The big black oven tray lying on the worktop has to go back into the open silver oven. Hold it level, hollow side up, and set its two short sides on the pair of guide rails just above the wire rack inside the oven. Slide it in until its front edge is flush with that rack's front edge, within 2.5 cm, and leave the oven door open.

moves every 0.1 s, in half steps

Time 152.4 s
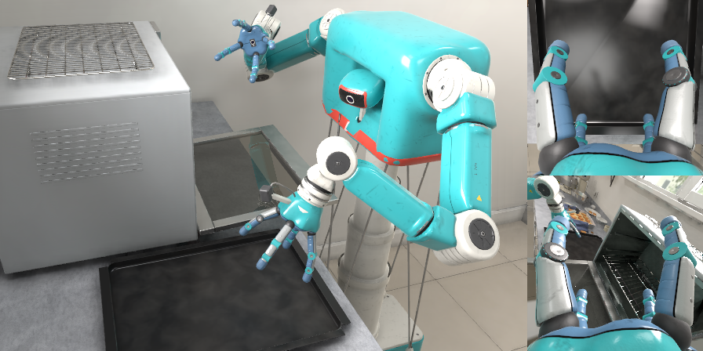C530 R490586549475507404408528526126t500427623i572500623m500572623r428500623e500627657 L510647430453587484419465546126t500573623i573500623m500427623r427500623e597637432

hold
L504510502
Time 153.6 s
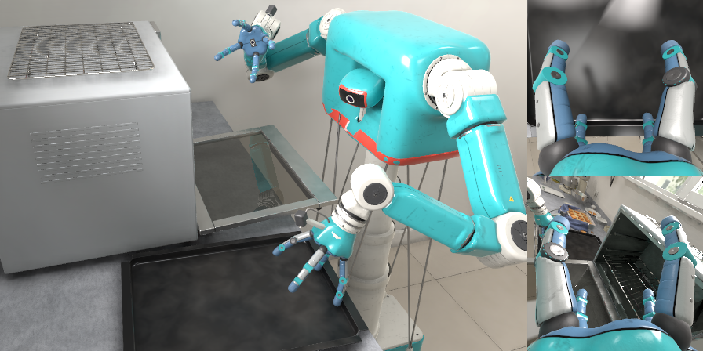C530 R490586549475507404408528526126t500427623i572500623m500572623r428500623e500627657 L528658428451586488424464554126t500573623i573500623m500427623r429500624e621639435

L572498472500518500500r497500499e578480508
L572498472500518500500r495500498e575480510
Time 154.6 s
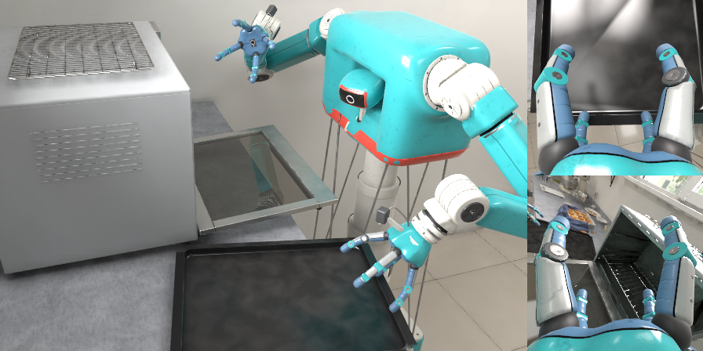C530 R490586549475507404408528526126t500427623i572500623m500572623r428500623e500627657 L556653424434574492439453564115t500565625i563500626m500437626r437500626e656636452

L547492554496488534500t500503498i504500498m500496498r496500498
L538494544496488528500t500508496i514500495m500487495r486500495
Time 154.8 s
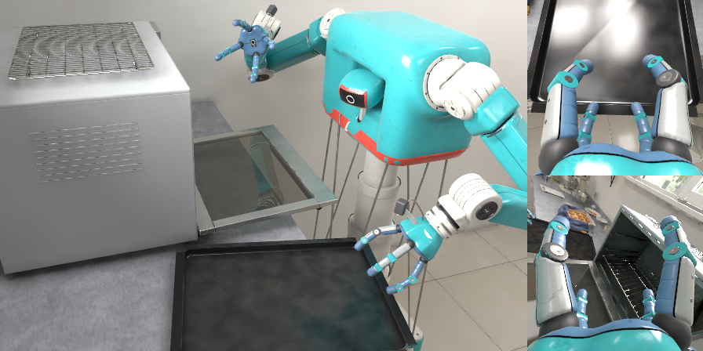C530 R491586549475507404408528526126t500427623i572500623m500572623r428500623e500627657 L561652430425565487443447562080t500551627i542500628m500457628r458500628e663639466

L528496534496492522500t500512496i520500495m500480495r479500495
L523498528496492520500t500504498i510500497m500490497r490500497e557454553
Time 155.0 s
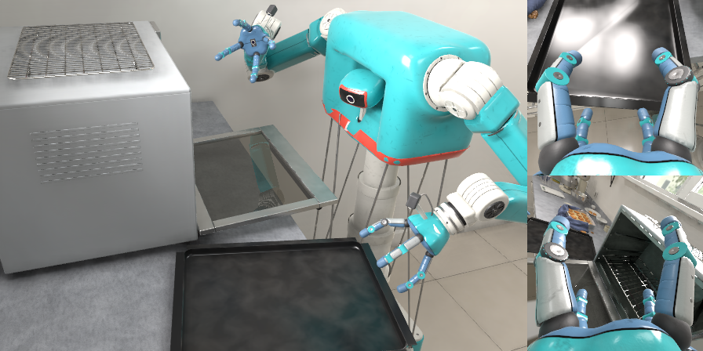C530 R490586549475507404408528526126t500427623i572500623m500572623r428500623e500627657 L564651433420558483445443561110t500564624i561500625m500440625r440500624e667640477

L524506532495492521500t500497499i503500499m500497499r498500499e587386507
L527514541495492524500i499500500m500501500r501500500e579392515
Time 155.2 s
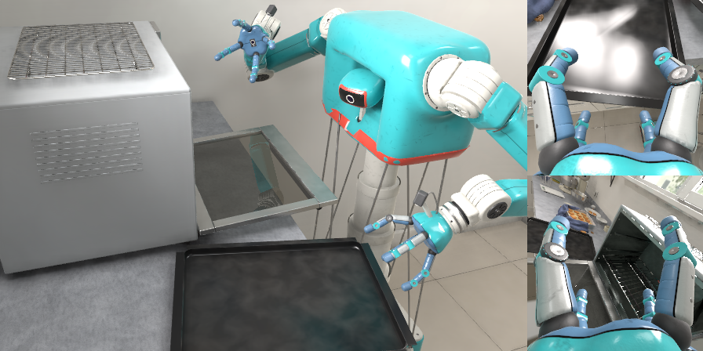C530 R490586549475507404408528526126t500427623i572500623m500572623r428500623e500627657 L567652436417552479447440561113t500564623i564500624m500437624r437500623e676629478

L526520546494492529500t500493500i496500500m500504500r504500500e543446556
L522524548492488532500r504500500e524476570
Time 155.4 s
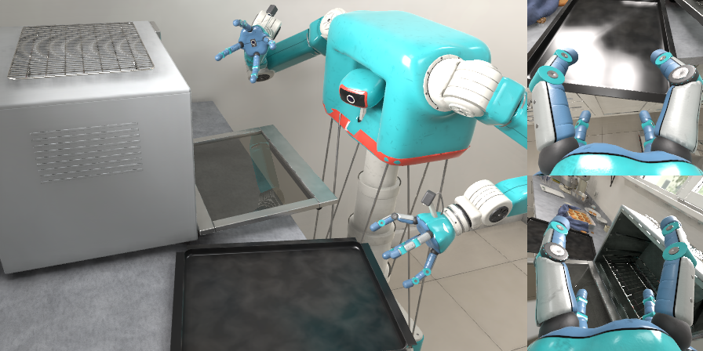C530 R491586549475507404408528526126t500427623i572500623m500572623r428500623e500627657 L569654441413543476452436560108t500560623i562500624m500438624r438500623e681623483

L521528546490488534500i491500500m500504500r504500500
L519532545490488534500i496500500m500504500r504500500
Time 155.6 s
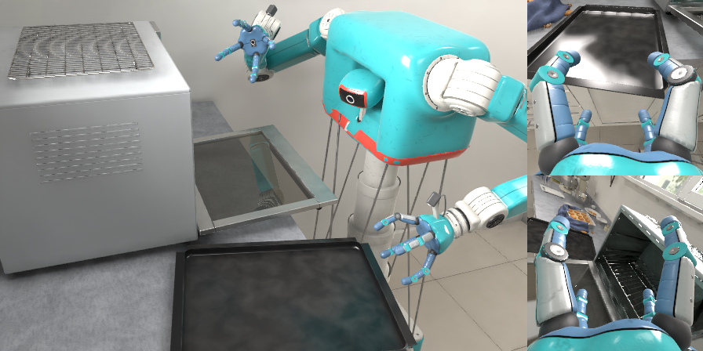C530 R490586549475507404408529526126t500427623i572500623m500572623r428500623e500627657 L572657446410531470457433561103t500557623i559500624m500440624r441500623e683620489

L517536542489486532500t500494500i492500500m500509500r505500500
L508538536487488531500t500493500i496500500m500504500r505500500e489520494
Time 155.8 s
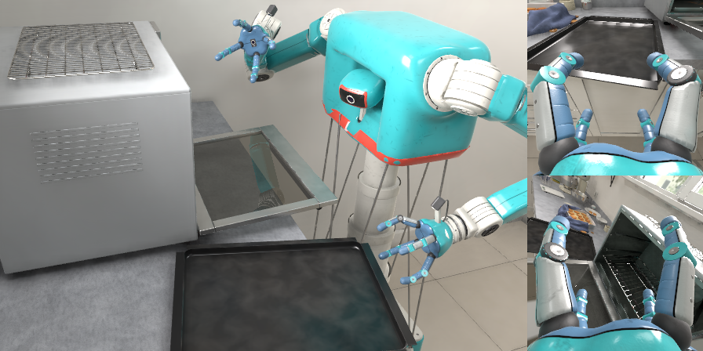C530 R491586549475507404408528526126t500427623i572500623m500572623r428500623e500627657 L574661450408519464462431561099t500556623i555500624m500443624r443500623e684619490

L502538528489490529500t500493500m500504500r505500500e481536488
L498532518491492522500t500501500i496500500m500504500r505500500e479538495
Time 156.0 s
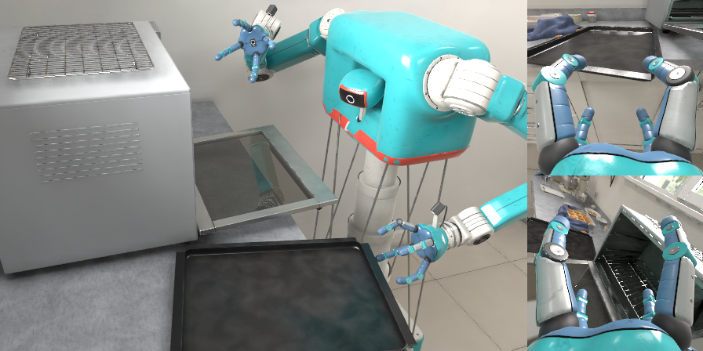C530 R490586549475507404408528526126t500427623i572500623m500572623r428500623e500627657 L574666453409507460467430563091t500551623i553500624m500446624r446500623e682623489

L497520511494494514500t500501500r505500500e484528501
L498508507t500500499m500504500
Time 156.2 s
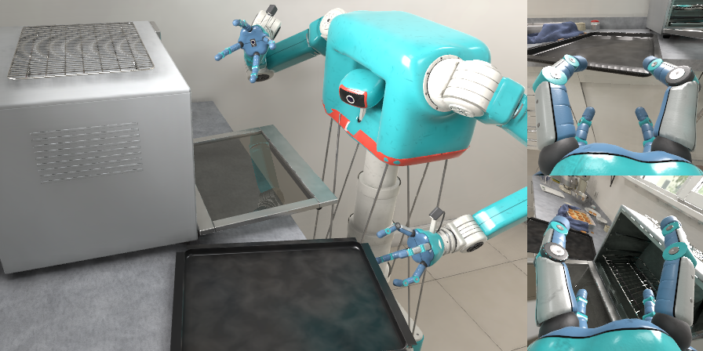C530 R490585549475507404408528526126t500427623i572500623m500572623r428500623e500627657 L574668455409501458470430564090t500552623i551500623m500449624r449500623e680626489

Lt500497500
L500496500501500501500t500496500i492500500m500508500r508500500
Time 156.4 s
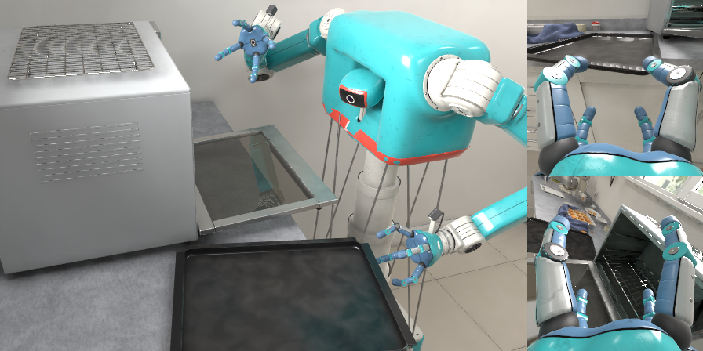C530 R490586549475507404408528526126t500427623i572500623m500572623r428500623e500627657 L573669455409500458470430564087t500550623i550500624m500450624r450500623e680627489

Lt500501500i500500499m500500499r501500500
L500496500500500500500t500496500i493500500m500507500r508500500
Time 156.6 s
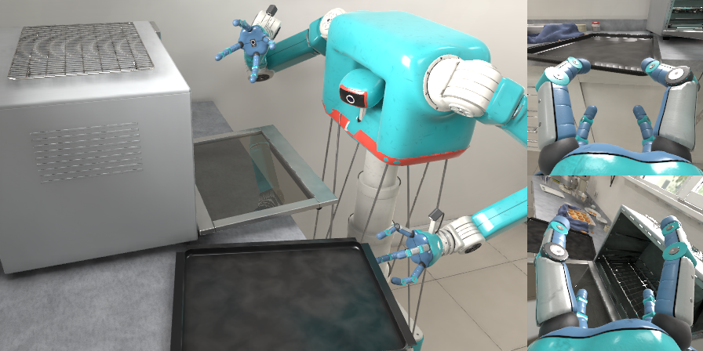C530 R490586549475507404408528526126t500427623i572500623m500572623r428500623e500627657 L573669455409500458470429564081t500549623i546500623m500454623r454500623e680627489

L496496498t500501500i503500500m500497500r497500500
L485498495t500499500
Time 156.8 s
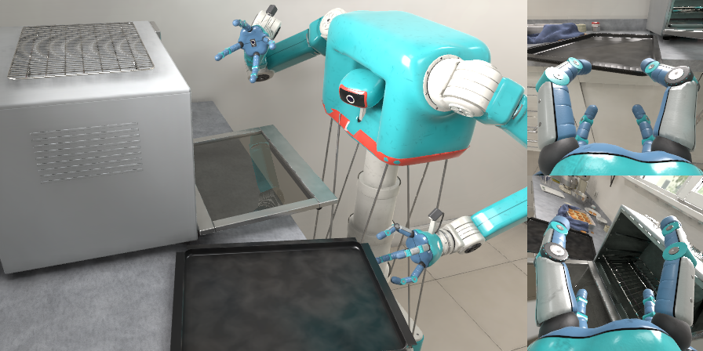C530 R490586549475507404408528526126t500427623i572500623m500572623r428500623e500627657 L573668455409500458470429564080t500548623i545500623m500455623r456500623e679627489

L469498493500498500500t500501500
L451498488500496500500
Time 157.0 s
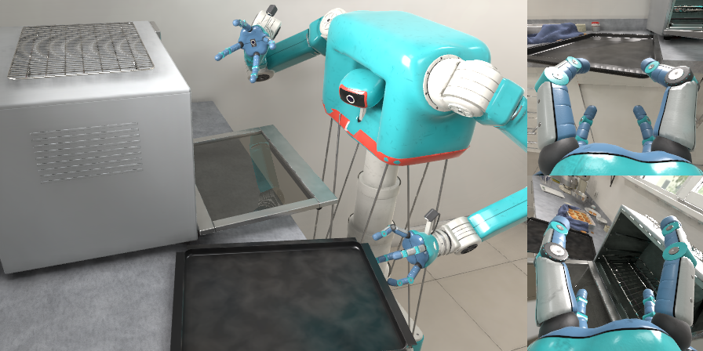C530 R490586549475507404408528526126t500427623i572500623m500572623r428500623e500627657 L570669454410500457470429564083t500549623i548500623m500452623r452500623e678630490

L437496482500496500500i500500499m500500499r499500500
L433496477
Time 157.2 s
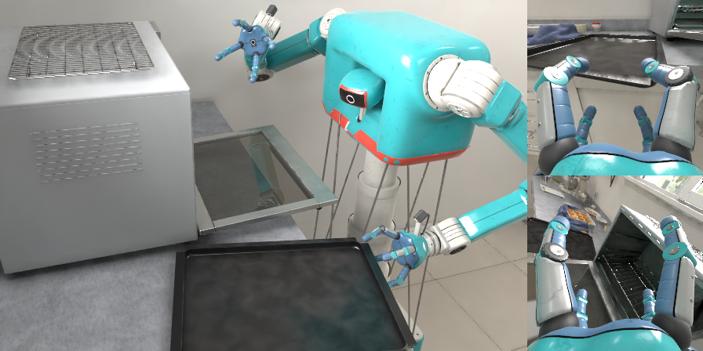C530 R490586549475507404408528526126t500427623i572500623m500572623r428500623e500627657 L563669452410500456469429563084t500549623i549500623m500451623r451500623e673636492

L436496475t500494500i495500500m500505500r506500500
L447496475t500495500i496500500r504500500
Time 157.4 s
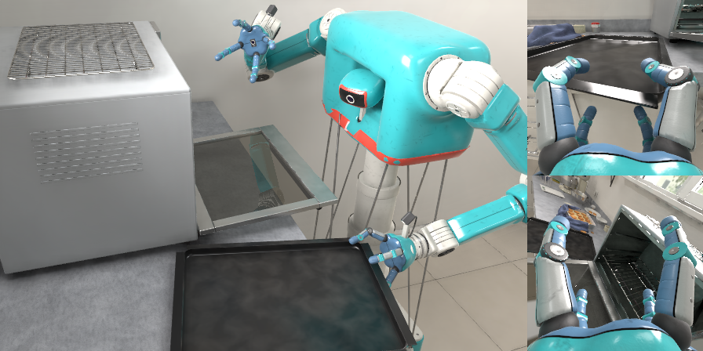C530 R490586549475507404408528526126t500427623i572500623m500572623r428500623e500627657 L556669450410500456469429563082t500548623i548500623m500452623r452500623e668642493

L463496480t500491499i486500499m500514499r513500499
L479498489t500496500i496500500m500504500r504500500
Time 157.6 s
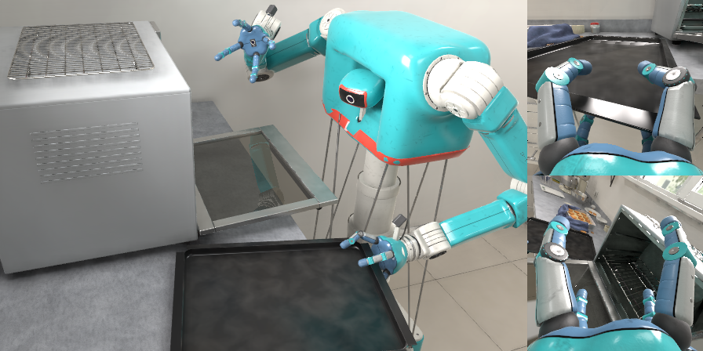C530 R490586549475507404408528526126t500427623i572500623m500572623r428500623e500627657 L552669447410500456469429563073t500543623i543500623m500457623r456500623e665645493

L492498497t500490500i490500500m500510500r510500500
Lt500489500i489500500m500511500r512500500
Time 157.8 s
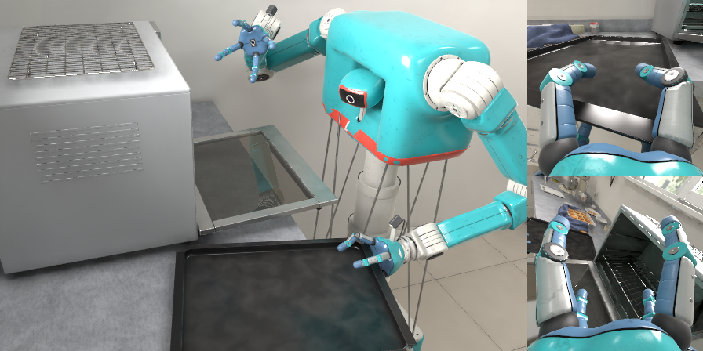C530 R490586549475507404408528526126t500427623i572500623m500572623r428500623e500627657 L551669447410500456469429563065t500540623i539500623m500461623r461500623e663646493

L500496500t500488500i488500500m500512500r512500500
Lt500494500i495500500m500505500r506500500
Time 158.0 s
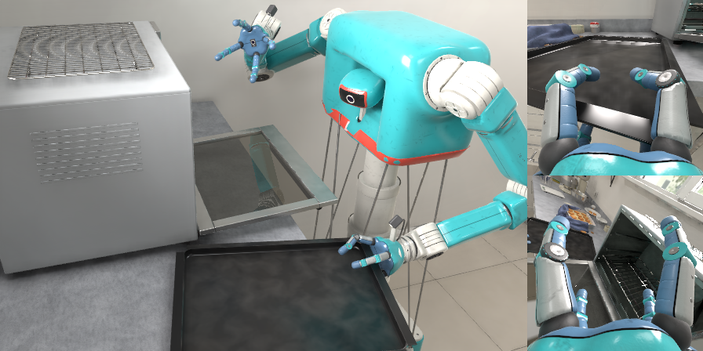C530 R490586549475507404408528526126t500427623i572500623m500572623r428500623e500627657 L551669447410500455469429563049t500531623i531500623m500469623r469500623e663646493

Lt500496500i496500500m500504500r505500500
Lt500496500i496500500m500504500r505500500
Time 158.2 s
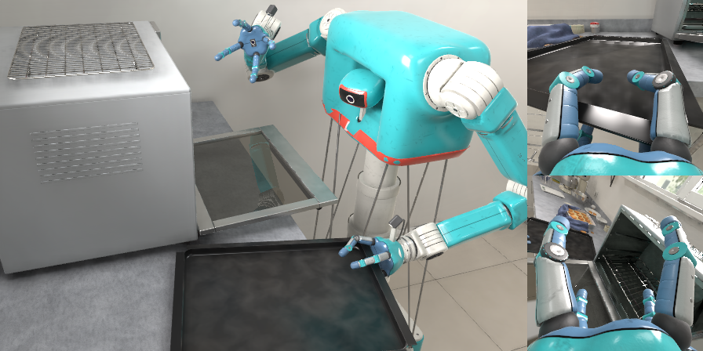C530 R490586549475507404408528526126t500427623i572500623m500572623r428500623e500627657 L551669447410500455469429563045t500529623i529500623m500471623r471500623e663646493

Lt500495500r505500500
Lt500496500i496500500m500504500r505500500
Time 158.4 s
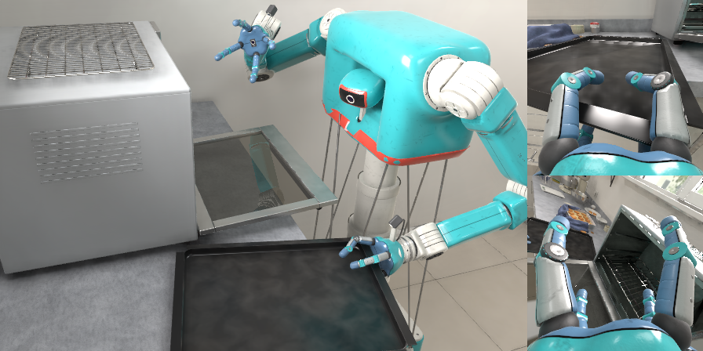C530 R490586549475507404408528526126t500427623i572500623m500572623r428500623e500627657 L551669447410500455469429563039t500526623i527500623m500473623r474500623e663646493

Lt500496500i496500500m500504500r505500500
Lt500496500i496500500m500504500r505500500
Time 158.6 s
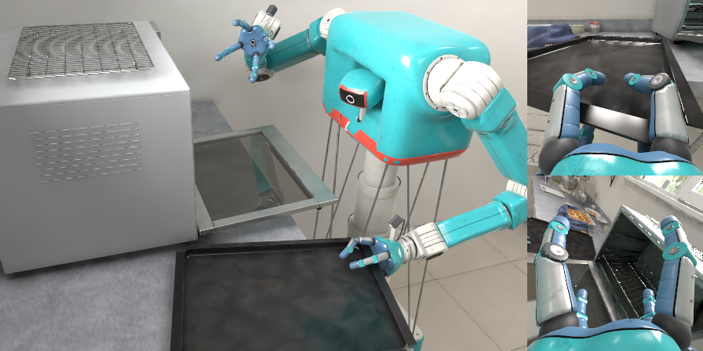C530 R490586549475507404408528526126t500427623i572500623m500572623r428500623e500627657 L551669447410500455469429563035t500524623i525500623m500475623r477500623e663646493

Lt500496500i496500500m500504500r505500500
Lt500496500i496500500m500504500r505500500
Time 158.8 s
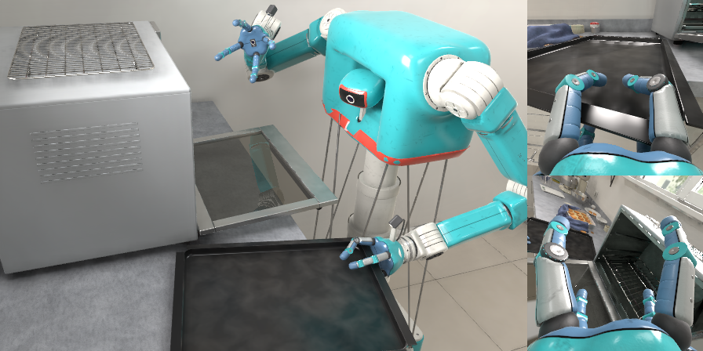C530 R490586549475507404408528526126t500427623i572500623m500572623r428500623e500627657 L551669447410500456469429563030t500521623i523500623m500477623r479500623e663646493

Lt500496500i496500500m500504500r505500500
Lt500496500i496500500m500504500r505500500
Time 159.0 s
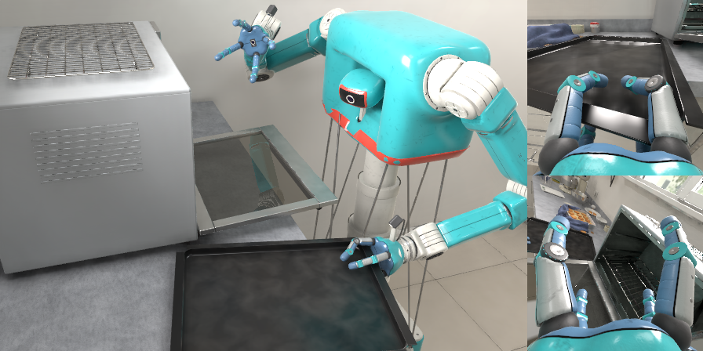C530 R490586549475507404408528526126t500427623i572500623m500572623r428500623e500627657 L551669447410500456469429563026t500519623i521500623m500480623r482500623e663646493

Lt500496500i496500500m500505500r505500500
Lt500496500i496500500m500505500r506500500
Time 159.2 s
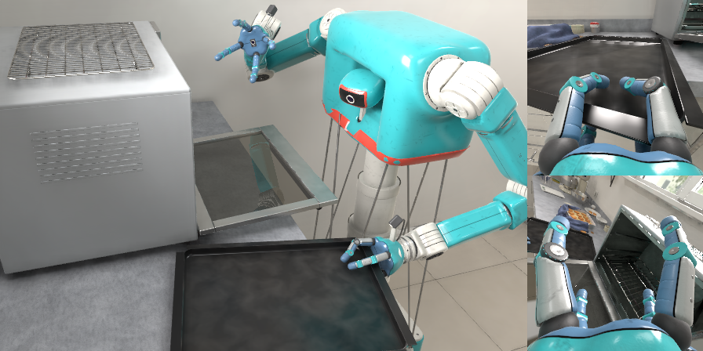C530 R490586549475507404408528526126t500427623i572500623m500572623r428500623e500627657 L551669447410500456469429563021t500516623i518500623m500482623r485500623e663646493

Lt500496500i496500500m500505500r506500500
Lt500496500i495500500m500505500r506500500
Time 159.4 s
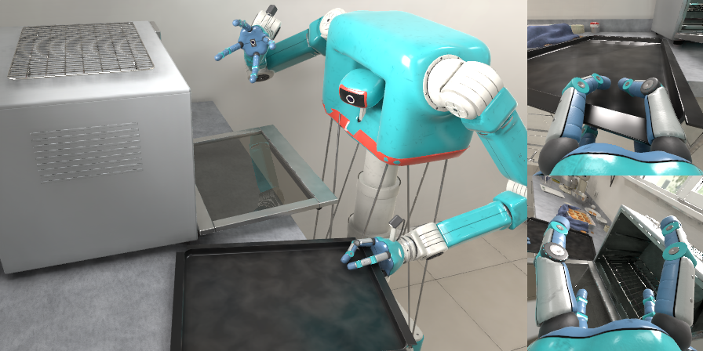C530 R490586549475507404408528526126t500427623i572500623m500572623r428500623e500627657 L551669447410500456469429563016t500514623i516500623m500485623r488500624e663646493

Lt500496500i495500500m500505500r506500499
Lt500495500i495500500m500505500r506500499
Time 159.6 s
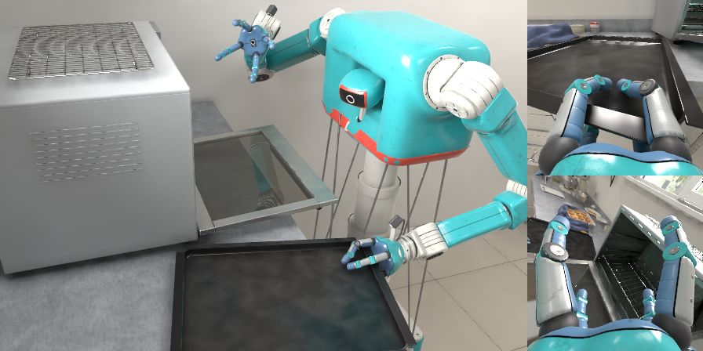C530 R490586549475507404408528526126t500427623i572500623m500572623r428500623e500627657 L551669447410500456469429563012t500512623i514500623m500487623r490500624e663646493

Lt500501500i495500500m500505500r501500499
Lt500501500i495500500m500505500
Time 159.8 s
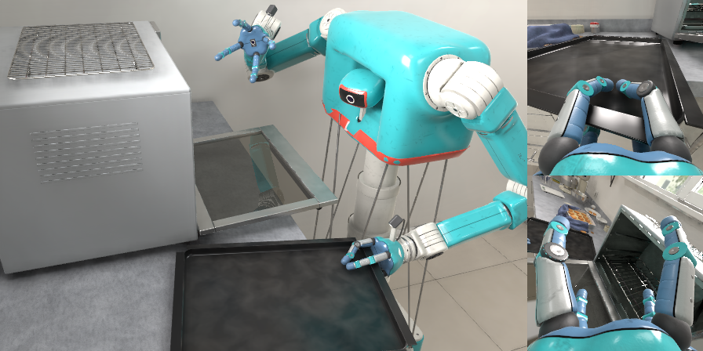C530 R490586549475507404408528526126t500427623i572500623m500572623r428500623e500627657 L551669447410500456469429563009t500512624i512500624m500490624r490500624e663646493

Li500500499
Lt500486493i484500490m500516490r519500489
Lt500476485i470500476m500530475r533500475
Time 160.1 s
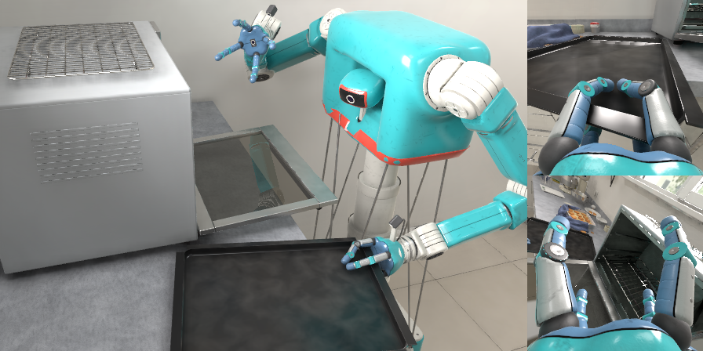C530 R490586549475507404408528526126t500427623i572500623m500572623r428500623e500627657 L551669447410500455469429563006t500511623i511500623m500491624r491500623e663646493

Lt500470477i462500464m500537462r539500462
Lt500473478r537500463
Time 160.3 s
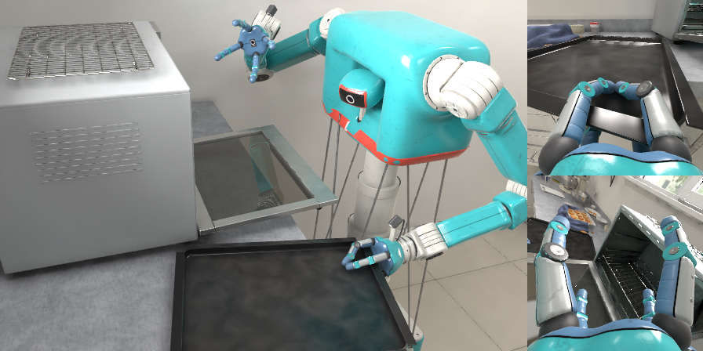C530 R490586549475507404408528526126t500427623i572500623m500572623r428500623e500627657 L551669447410500456469429563002t500508622i509500622m500493623r493500622e663646493

L503496500499500501500m500535464
L503490500497500503500t500474479i464500466
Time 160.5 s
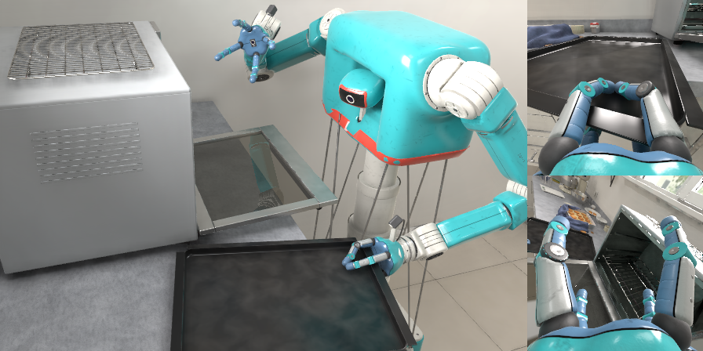C530 R490586549475507404408528526126t500427623i572500623m500572623r428500623e500627657 L551669447410500456469429564002t500508622i509500622m500493622r493500622e663646493

L501480501497500506500m500535465
L503460500497498508500
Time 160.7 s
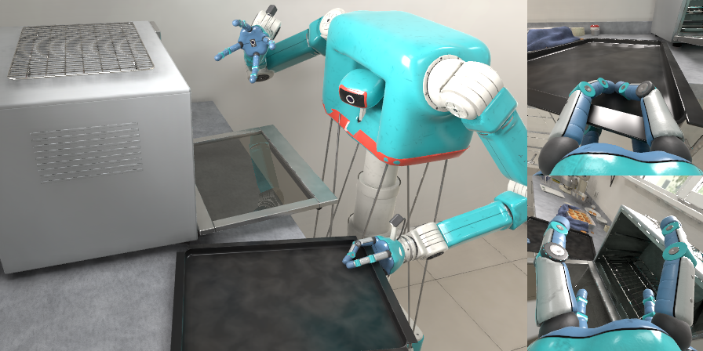C530 R490586549475507404408528526126t500427623i572500623m500572623r428500623e500627657 L551667447410498456470429564002t500508622i509500622m500493623r493500622e664646493

L507444499497498508500
L509424498
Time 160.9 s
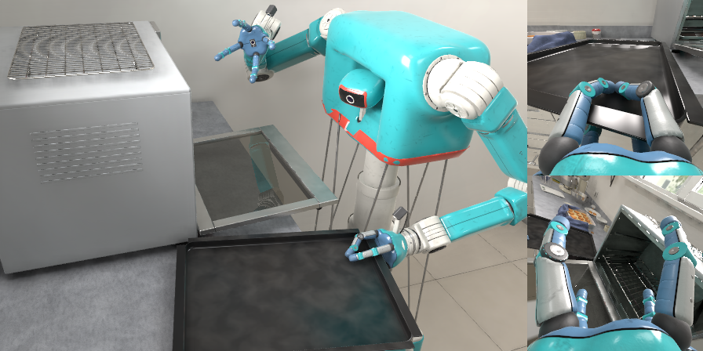C530 R490586549475507404408528526126t500427623i572500623m500572623r428500623e500627657 L552661447411498455470429563002t500508622i509500622m500493623r493500623e665645495

L511414498495500507500
L509424498
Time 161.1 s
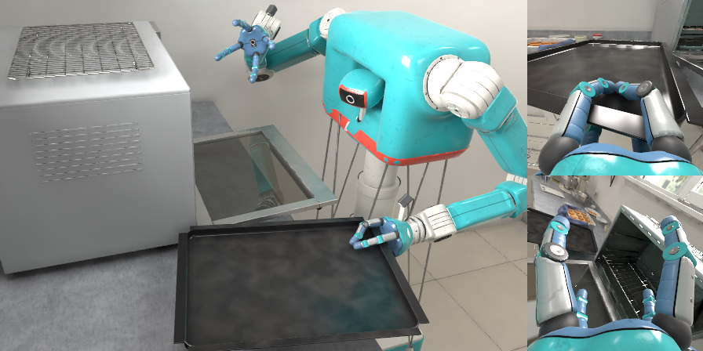C530 R490586549475507404408528526126t500427623i572500623m500572623r428500623e500627657 L553653446411498455470429563002t500508622i509500622m500493623r493500623e666644500

L504444499
L501466499
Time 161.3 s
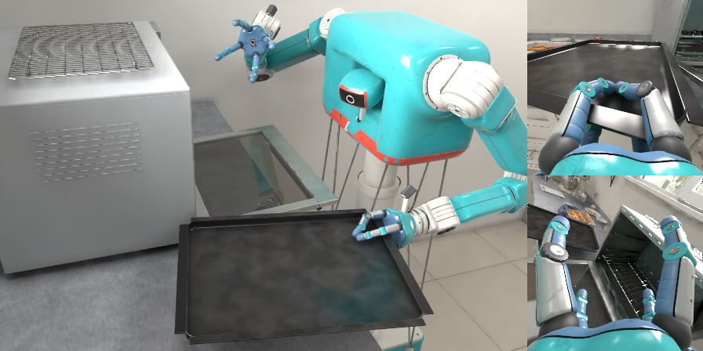C530 R490586549475507404408528526126t500427623i572500623m500572623r428500623e500627657 L554649446411498455470429563002t500508622i509500622m500493623r493500623e665644503

hold
hold
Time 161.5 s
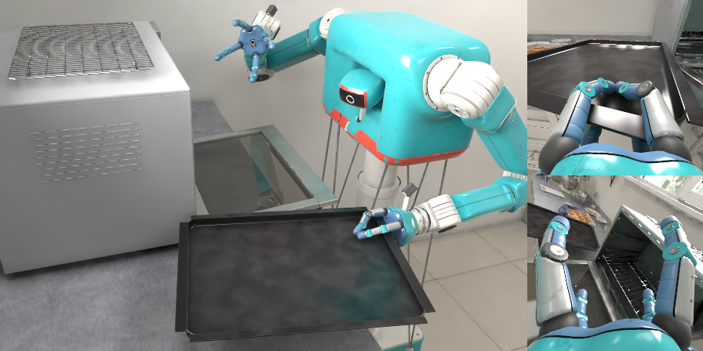C530 R490586549475507404408528526126t500427623i572500623m500572623r428500623e500627657 L554648446411498455470429563002t500508622i509500622m500493623r493500623e665644504

L499492501
L499492501494500508500
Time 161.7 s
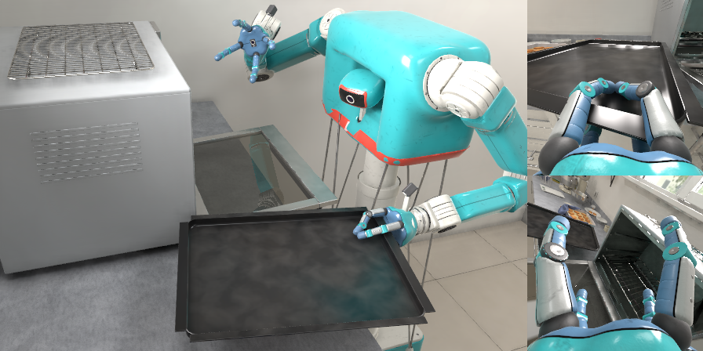C530 R490586549475507404408528526126t500427623i572500623m500572623r428500623e500627657 L554648446411497455470429564002t500508622i509500622m500493623r493500623e665644504

L499492501493500510500i465499466r538499462
Li465499466r538499462 E496499
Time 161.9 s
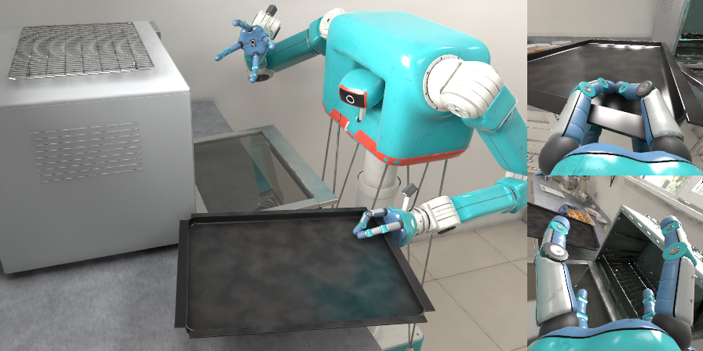C530 R490586549475507404408528526126t500427623i572500623m500572623r428500623e500627657 L554648446411496455471429564002t500508622i509500622m500493623r493500623e666643502

L500492500494500508500i465499467r538499462 E476497
Li465499466r538499462 E447493
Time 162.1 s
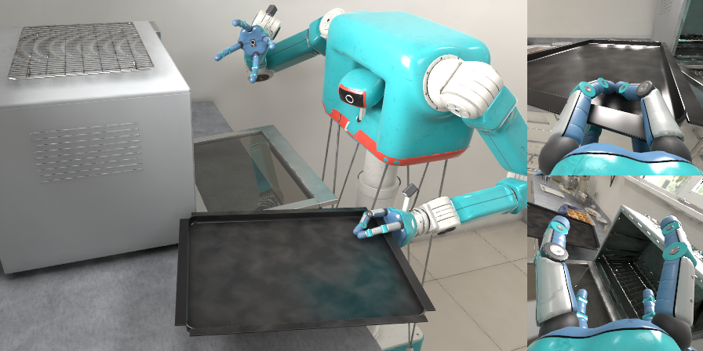C530 R490586549475507404408528526126t500427623i572500623m500572623r428500623e500627657 L554648446411495455472429565002t500508622i509500622m500493623r493500623e666643501

Li465499466r538499462 E421490
Li465498466r538499462 E412488
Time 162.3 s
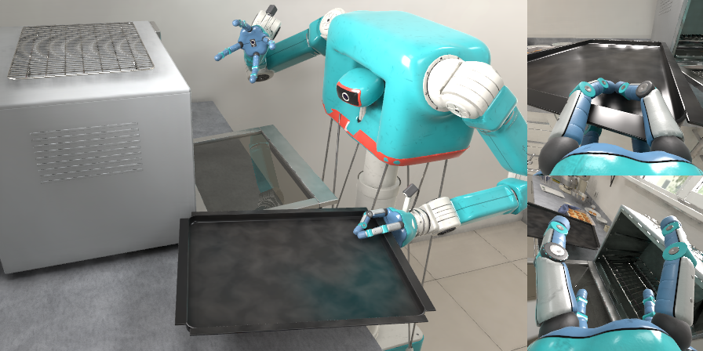C530 R490586549475507404408528526126t500427623i572500623m500572623r428500623e500627657 L554648446411495455472429565002t500508622i509500622m500493623r493500623e666643501

Li465498467r538499462 E426490
Li465498467r538498462 E454494
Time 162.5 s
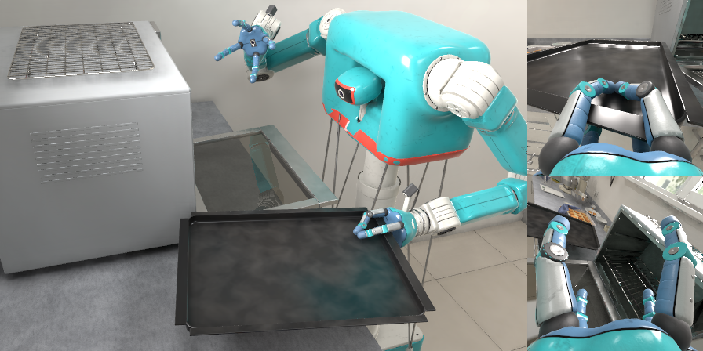C530 R490586549475507404408528526126t500427623i572500623m500572623r428500623e500627657 L554648446411495455472429565002t500508622i509500622m500493623r493500623e666643501

L497492501495500506500i465498467r538498462
Li465498467r538498462
